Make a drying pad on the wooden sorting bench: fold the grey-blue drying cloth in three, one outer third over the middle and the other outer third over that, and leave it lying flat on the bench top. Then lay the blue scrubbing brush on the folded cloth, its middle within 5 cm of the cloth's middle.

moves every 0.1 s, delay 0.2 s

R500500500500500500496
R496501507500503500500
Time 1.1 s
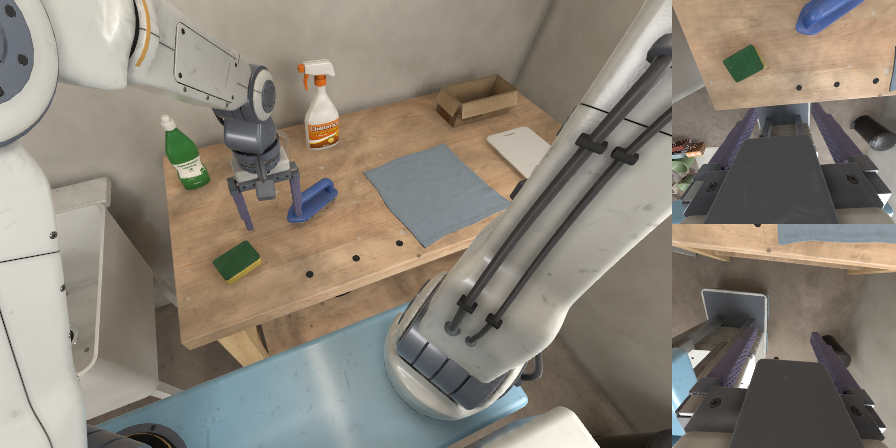C554 R575622324500600500593500536080e543503288 L472618340500600500593500536080e456512282

R491504518500507500490
R483507532500513500500
R477510544501518500484
R472511552501521500500
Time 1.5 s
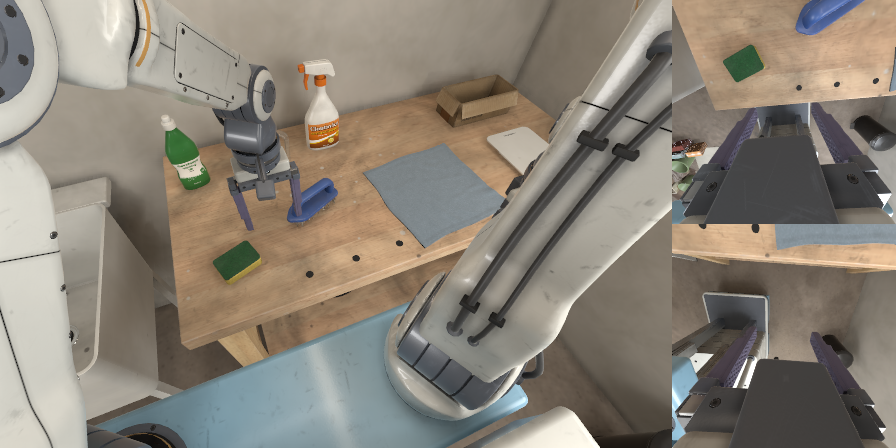C554 R573623329500600500596500530080e544504291 L472619340500600500593500536080e456512282

R470511556501523500494
R470512557501523500500
R470512557501524500494
R470512557501523500500
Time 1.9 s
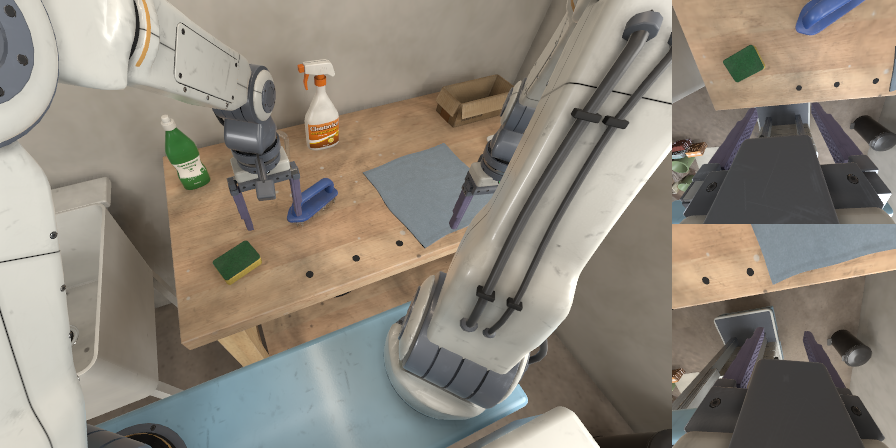C554 R564627347501600500600499504058e544507303 L472619340500600500593500536080e456512282

R470512557501523500494
R470512557502523500500
R470512557502524500494
R470512557502524500500
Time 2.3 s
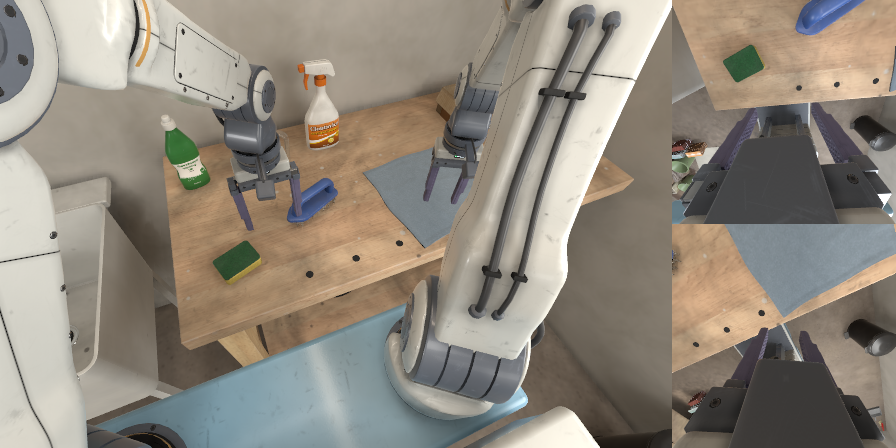C554 R554631366501600500597499477046e542514317 L472619340500600500593500536080e456512282

R470512557501523500494
R470512557501523500500
R470512557501523500496
R470512556501523500500
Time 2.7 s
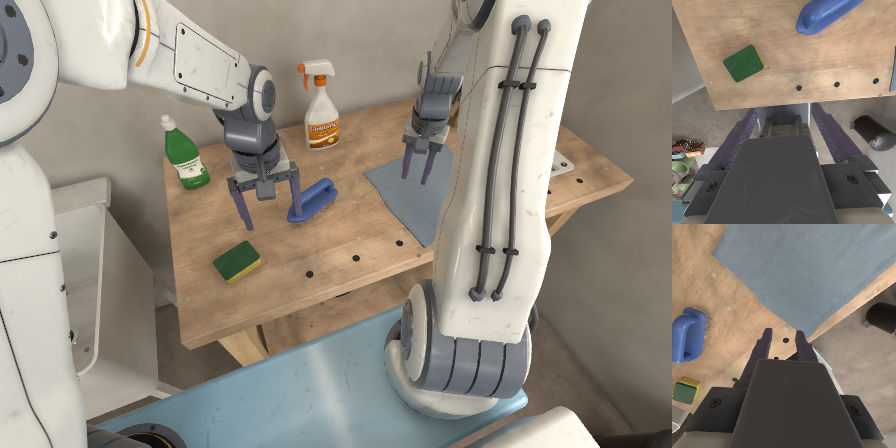C554 R544635386502600501588498452034e537523331 L472619340500600500593500536080e456512282

R470512556502523500500
R470513556502523500500
R470514556502523500500
R472522552501523500500
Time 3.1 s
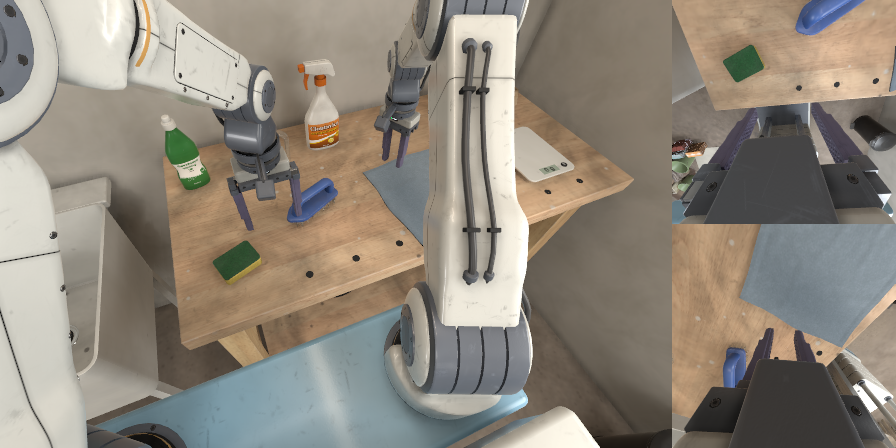C554 R534639405503600501571499430030e532536342 L472618340500600500593500536080e456512282

R476532546501523500500
R483541533501520500500
R490545520502514500500
R496542509
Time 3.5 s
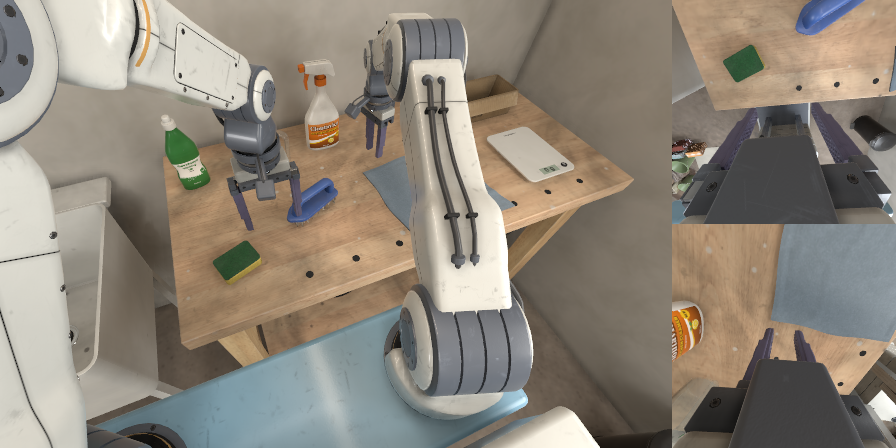C554 R525649421503600500550499414030e527557353 L472619340500600500593500536080e456512282

R499536503501503500500
R500525501
R500514500
hold
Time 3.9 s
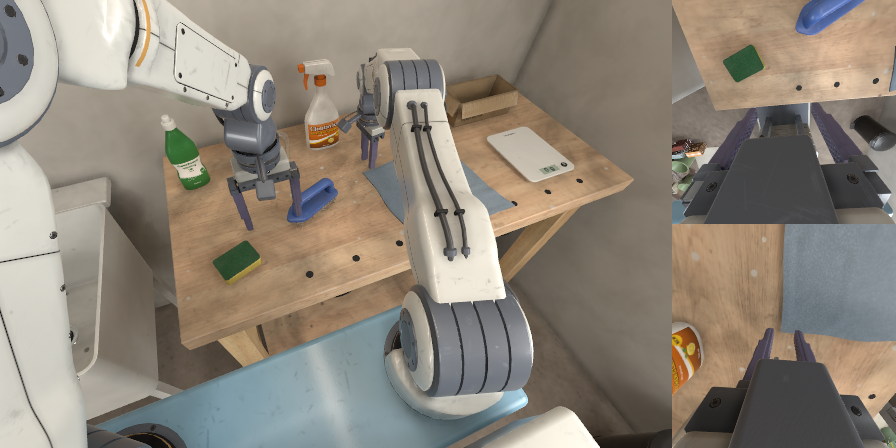C554 R524662423504600501544499410030e526567356 L472619340500600500593500536080e456512282

hold
hold
hold
R501500500
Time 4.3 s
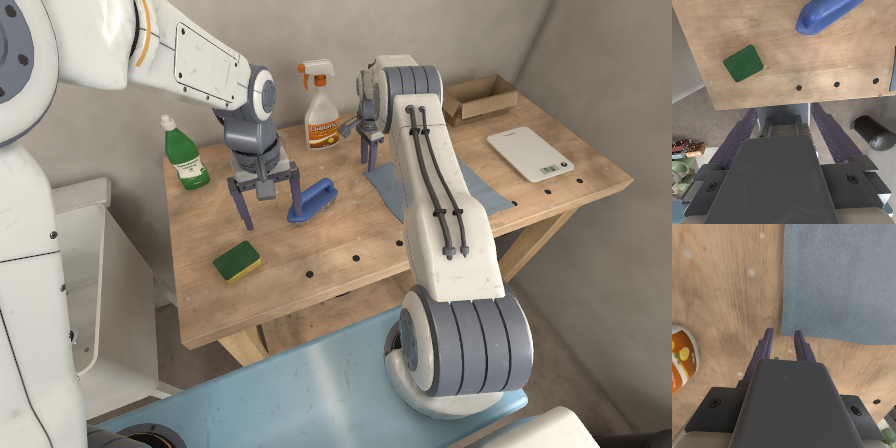C554 R524663423504600501544499410030e526568356 L472619340500600500593500536080e456512282

R502502501
R503504501
R504506500
R504506500
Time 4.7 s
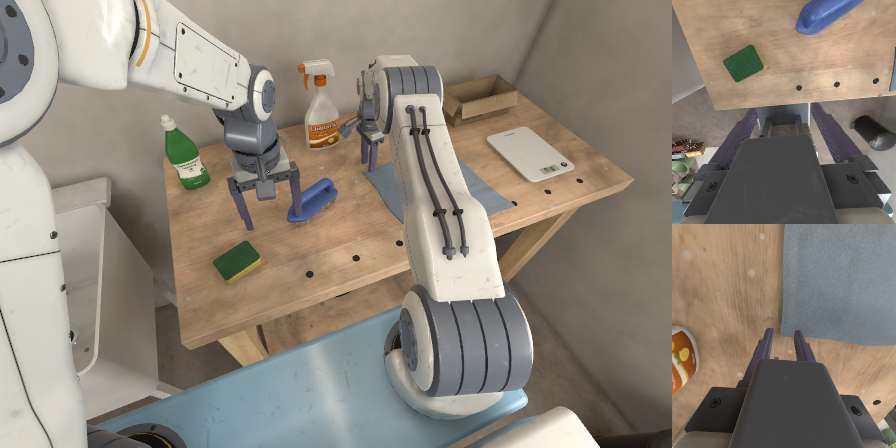C554 R525664423504600501544500410030e527568356 L472619340500600500593500536080e456512282

R503506500
R501506500
R500506500
R500507500
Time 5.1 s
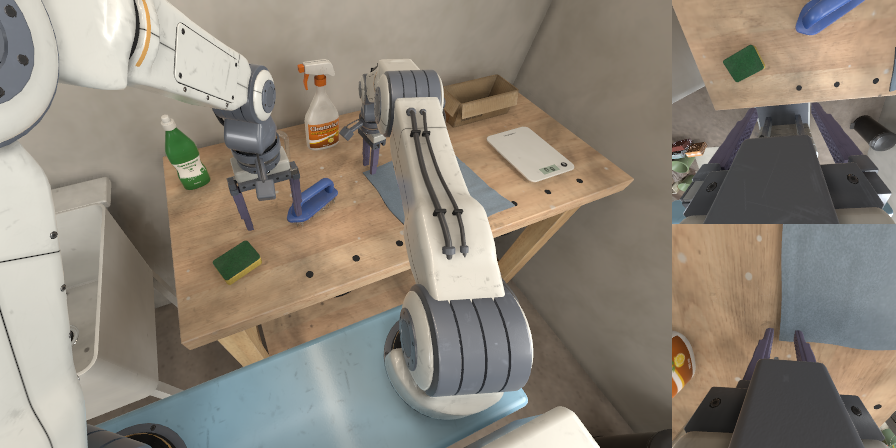C554 R526666423503600501544499410030e527570357 L472619340500600500593500536080e456512282

R500507500
R500507500
R500506500
R500506500
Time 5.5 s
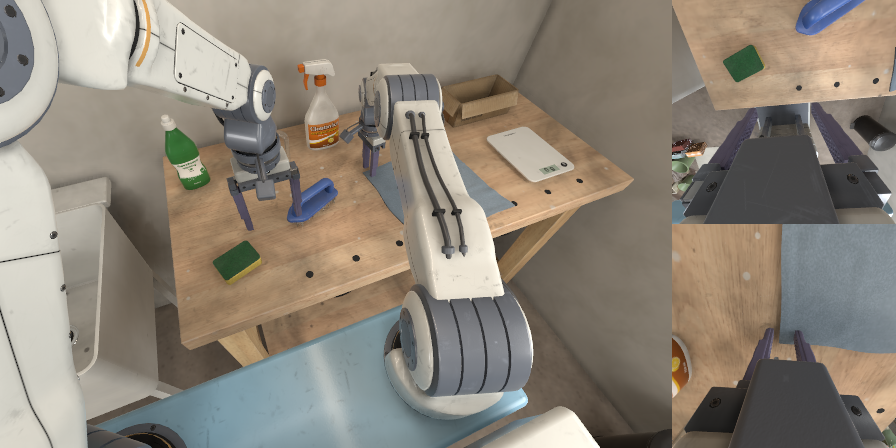C554 R526668423504600501544499410030e527572357 L472619340500600500593500536080e456512282

R500506500
R500500500
hold
hold
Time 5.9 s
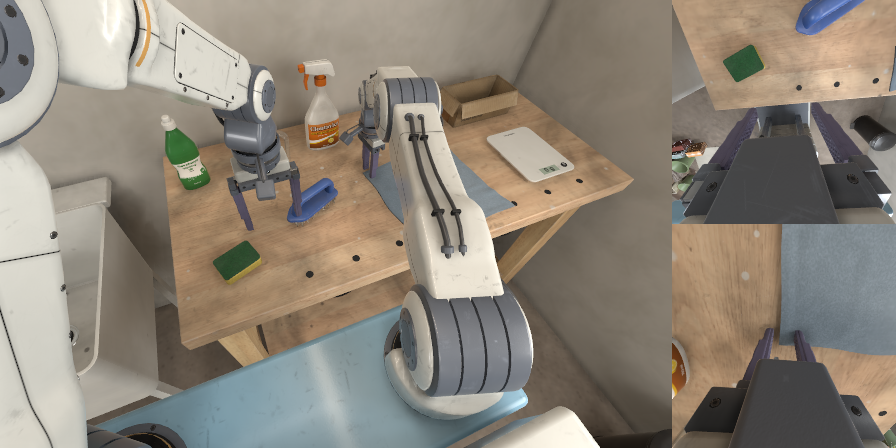C554 R526669423504600501544499410030e527573357 L472618340500600500593500536080e456512282

hold
hold
hold
hold
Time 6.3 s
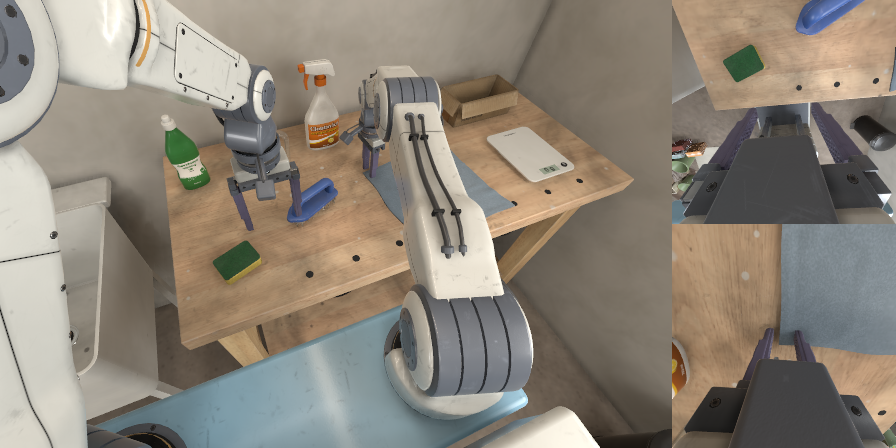C554 R526669423504600501544499410030e527572357 L472619340500600500593500536080e456512282

R500501500
R500502499
R501502498
R501503497500500500493
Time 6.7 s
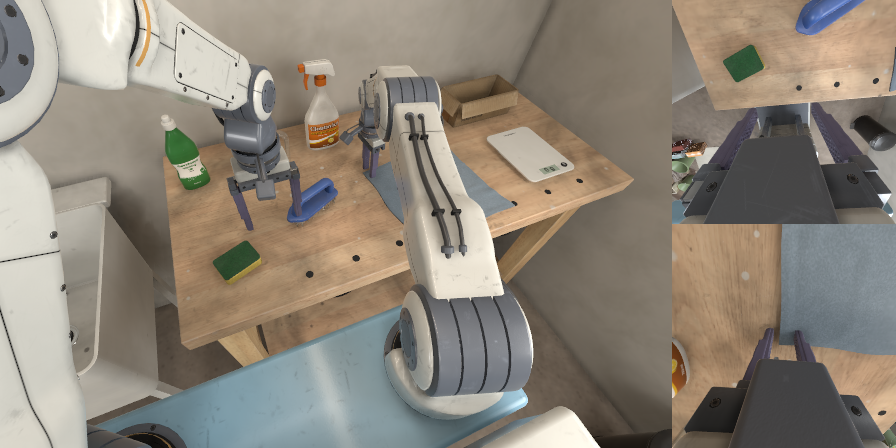C554 R526669423504600501544499410030e527572357 L472618340500600500593500536080e456512282

R502503496
R502502495500500500490
R503503494
R503503494500500501492
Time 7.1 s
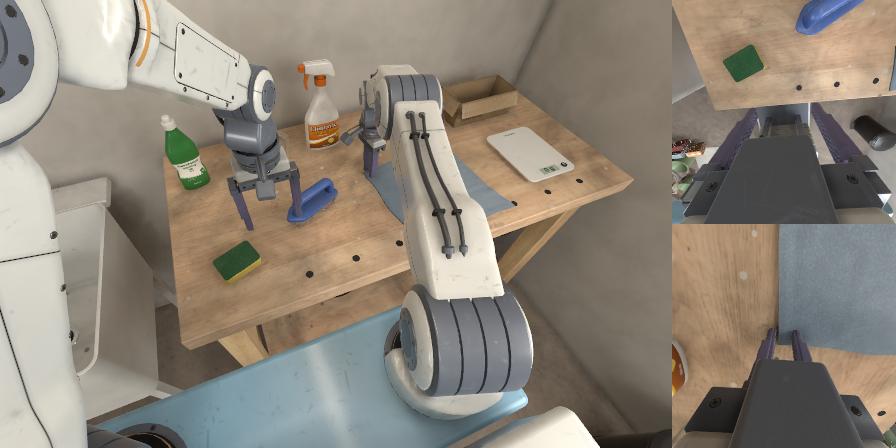C554 R526669422504600501544500410015e527571357 L472619340500600500593500536080e456512282

R503503494
R502504496500500500500
hold
R501504496
